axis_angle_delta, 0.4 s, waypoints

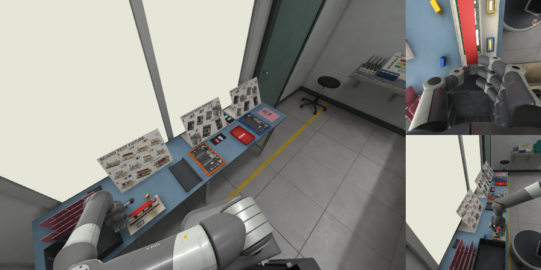R 327 502 116, 0 0 -100, -97 -25 0, 16, tips 0 -20 175, 30 18 177, 0 19 177, -30 18 177. Base. Camera 14 135 1063, 62 -19 -76, -29 -96 0

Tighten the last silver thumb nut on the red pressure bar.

position: 0.0 -0.2 -0.2; rotation: -0.98 0.05 0.19 0.2; gripper: 4.3; thumb: 0.0 -1.5 0.1; index: 0.0 1.1 0.1; middle: 0.0 1.2 0.1; ring: 0.0 1.1 0.1
base: 0.0 0.0 0.0
